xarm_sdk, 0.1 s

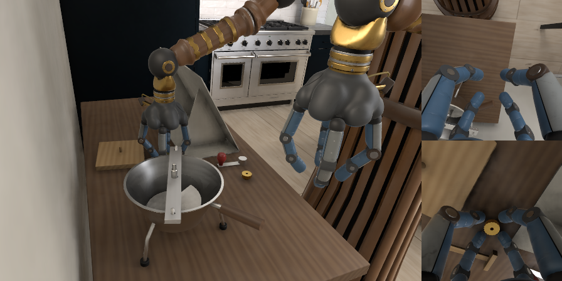R 571 -247 18, 0 0 -100, -90 43 0, 41, tips 0 -30 178, 30 0 178, 0 31 178, -30 0 178. L 437 221 218, 0 0 -100, -71 71 0, 49, tips 0 35 179, 34 0 179, 0 -34 179, -34 0 179. Camera 841 540 508, -42 -78 -47, -89 45 6
right.set_servo_cartesian([571.0, -247.0, 17.8, 179.8, 0.1, -115.2])
right.set_gripper_position(179)
right.move_thumb(0.0, -30.2, 178.3)
right.move_index(30.3, 0.2, 178.4)
right.move_middle(0.2, 30.5, 178.4)
right.move_ring(-30.4, 0.0, 178.5)
left.set_servo_cartesian([437.2, 221.1, 217.5, 179.9, -0.1, -135.0])
left.set_gripper_position(215)
left.move_thumb(0.0, 34.7, 178.6)
left.move_index(34.3, 0.2, 178.6)
left.move_middle(0.2, -34.3, 178.7)
left.move_ring(-34.5, 0.0, 178.6)

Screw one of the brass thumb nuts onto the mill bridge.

right.set_servo_cartesian([570.8, -247.1, 16.9, 179.7, 0.1, -115.2])
right.set_gripper_position(137)
right.move_thumb(0.0, -27.2, 177.3)
right.move_index(25.3, 0.2, 176.4)
right.move_middle(0.2, 26.5, 176.4)
right.move_ring(-26.4, 0.0, 176.4)
left.set_servo_cartesian([437.5, 221.0, 217.5, 179.9, -0.1, -135.0])
left.move_thumb(0.0, 34.8, 178.6)
left.move_index(34.3, 0.2, 178.7)
left.move_middle(0.2, -34.4, 178.7)
left.move_ring(-34.6, -0.1, 178.6)
